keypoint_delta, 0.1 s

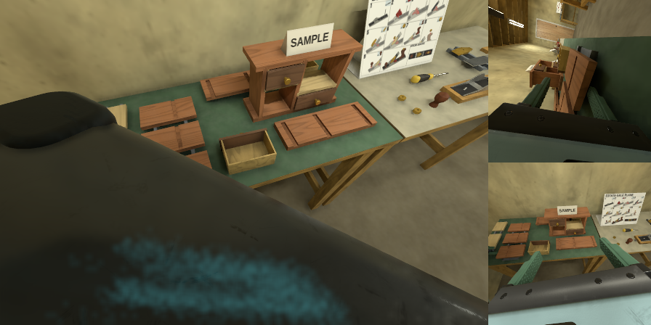R 313 45 121, -18 50 85, 92 -22 32, 110. L -299 482 243, 93 15 32, -15 99 -4, 72. Base. Head 28 58. Camera 535, 0 85 53, 100 0 0

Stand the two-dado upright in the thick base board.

R500500500 L514504505500500500500500500 E501500
